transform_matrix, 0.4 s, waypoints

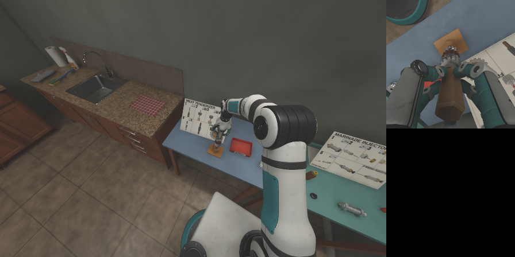R 550 351 259, -1 0 -100, 97 24 -1, 23, tips 0 -21 145, 18 -6 144, 11 15 144, -12 16 144, -20 -4 144. Base. Camera 8 231 982, 52 33 -79, 54 -84 0
matrix: -0.241 0.970 -0.007 0.550 0.970 0.241 0.002 0.351 0.004 -0.007 -1.000 0.259; gripper: 0.023; thumb: 0.000 -0.021 0.145; index: 0.018 -0.006 0.144; middle: 0.011 0.015 0.144; ring: -0.012 0.016 0.144; little: -0.020 -0.004 0.144
base: 0.000 0.000 0.000

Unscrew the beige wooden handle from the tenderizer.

matrix: -0.889 0.458 -0.004 0.550 0.458 0.889 -0.001 0.352 0.003 -0.003 -1.000 0.263; gripper: 0.009; thumb: 0.000 0.009 0.123; index: -0.018 0.005 0.113; middle: -0.010 -0.015 0.114; ring: 0.011 -0.015 0.112; little: 0.020 -0.001 0.111
